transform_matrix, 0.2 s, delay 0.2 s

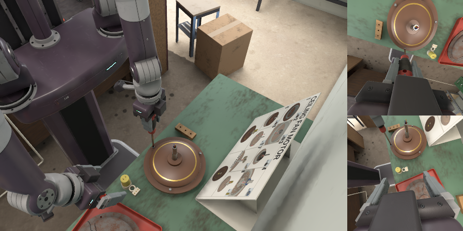R 373 -179 205, 4 57 -82, 100 -7 0, 94. L 331 43 201, 0 0 -100, 14 -99 0, 33. Base. Camera 679 -282 865, -38 47 -80, 78 63 0
right matrix: 0.058 0.998 0.038 0.373 0.815 -0.070 0.575 -0.179 0.576 -0.003 -0.817 0.205; gripper: 0.094
left matrix: 0.991 0.136 0.000 0.331 0.136 -0.991 -0.002 0.043 -0.001 0.002 -1.000 0.201; gripper: 0.033
base: 0.000 0.000 0.000

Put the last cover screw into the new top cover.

right matrix: 0.058 0.998 0.038 0.373 0.816 -0.070 0.574 -0.179 0.575 -0.003 -0.818 0.205
left matrix: 0.877 -0.481 0.004 0.329 -0.481 -0.877 -0.002 0.039 0.004 0.000 -1.000 0.199; gripper: 0.023
